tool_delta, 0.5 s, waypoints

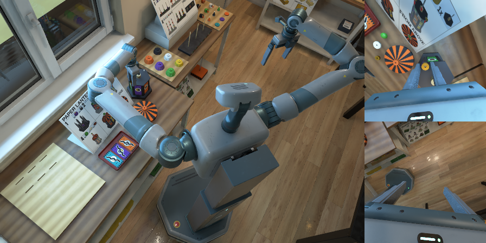R 583 1015 983, 0 100 0, 91 0 42, 128. L -185 1327 1022, 0 100 0, -56 0 83, 35. Base. Camera 1490, 8 87 49, 100 -9 0

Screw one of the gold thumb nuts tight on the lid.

R500500500500500500500 L500500500500500512465 B500500500
